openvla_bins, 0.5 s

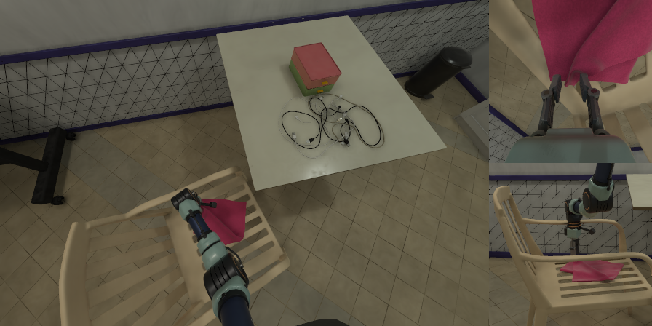R -230 226 840, 0 36 93, -2 93 -36, 33. Base. Camera 1345, 0 -36 -93

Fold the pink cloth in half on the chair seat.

151 169 87 128 143 170 87 128 128 128
